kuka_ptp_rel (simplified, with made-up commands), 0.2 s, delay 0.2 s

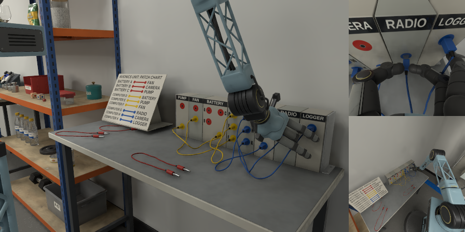R joints 71 74 3 82 -54 -35 112, 514 -780 104, 69 -42 -59, -53 -85 -2, 8, tips 0 -18 158, 30 99 174, 0 14 161, -30 95 177. Torso joints 791. Base. Camera -469 -713 412, 92 31 -24, 32 -95 -1

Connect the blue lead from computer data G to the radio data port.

PTP_REL {A1 1.82, A2 3.31, A3 1.06, A4 -2.34, A5 -0.80, A6 -7.76, A7 -2.91}
GRIP(0.0)
